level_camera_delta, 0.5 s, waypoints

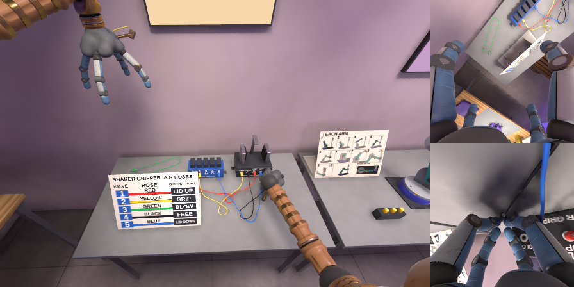R 357 930 648, 35 73 58, -34 -48 81, 16, tips 0 -18 179, 18 0 179, 0 18 179, -18 0 179. L -361 306 632, 0 100 0, 100 0 4, 195, tips 0 110 179, 110 0 179, 0 -110 179, -110 0 179. Base. Camera 964, 0 70 72, 100 0 0

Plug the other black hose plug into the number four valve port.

R500507501500500500501i500500500m500500500r500500500 L500500500500500500500 B500500500
